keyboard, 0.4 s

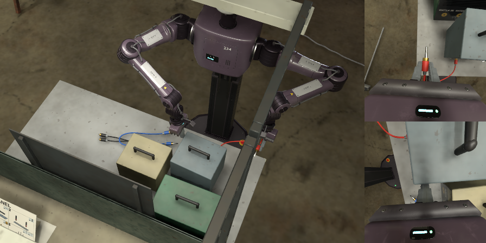R 10 1862 1090, 18 98 -8, -45 1 -89, 0. L 367 1766 970, -16 94 -31, -89 0 45, 17. Base. Camera 2046, 0 85 53, 100 0 0

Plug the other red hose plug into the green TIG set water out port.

R> d8 r1 s3 L> a1 x16
